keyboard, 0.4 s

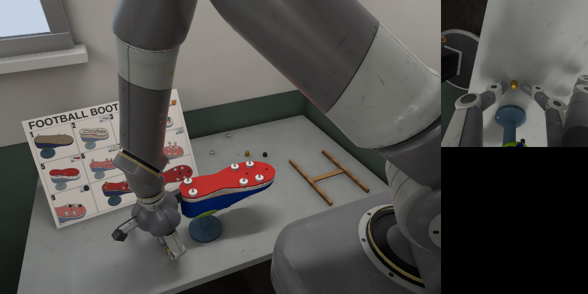R -143 628 451, 5 100 4, -65 0 76, 25, tips 0 -25 176, 30 123 159, 0 23 178, -30 122 159. Base. Camera 656, -1 59 81, 100 2 0

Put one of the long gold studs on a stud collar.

> d1 f2 x2 thumb 0 2 0 middle 0 -3 0
